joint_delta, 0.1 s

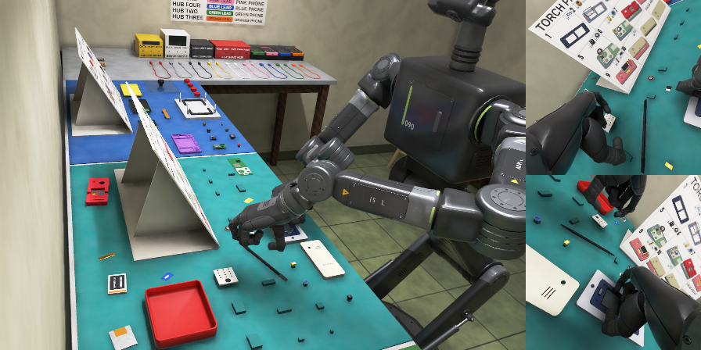R joints 37 7 -56 108 -2 -104 52, 439 1 8, 3 -10 -99, 100 0 3, 21, tips 16 21 106, 17 70 108, 7 44 68, -10 41 61, -21 40 55. L joints 82 40 -87 89 71 -51 19, 572 129 66, 0 0 -100, -82 58 0, 30, tips 16 -16 108, 16 -79 108, 6 -43 74, -10 -40 66, -21 -39 59. Torso joints 280. Base. Camera 908 789 634, -39 -79 -47, -92 39 12

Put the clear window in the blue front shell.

R500500500500500501500507t498495501i499505500m500500500r500500500l500500500 L500500500500500500500501t500500500i500500500m500500500r500500500l500500499 B500500500
